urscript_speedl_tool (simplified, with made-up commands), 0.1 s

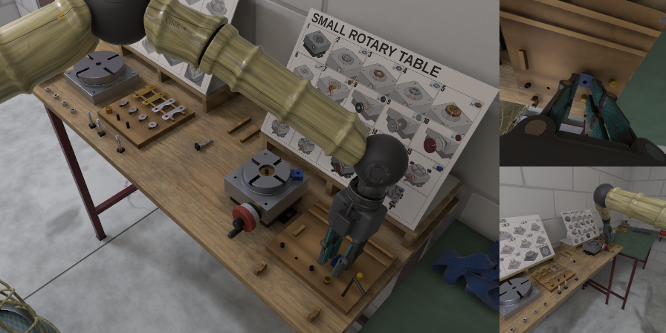R 167 740 481, -19 97 -17, 67 0 -74, 24. Base. Camera 1650, 0 71 70, 100 0 0

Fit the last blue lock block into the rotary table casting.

speedl(in_tool([-0.003, 0.006, 0.016, 0.00, 0.00, 0.00]), a=5)
rq_move(201)
set_base([0.000, 0.000, 0.00])
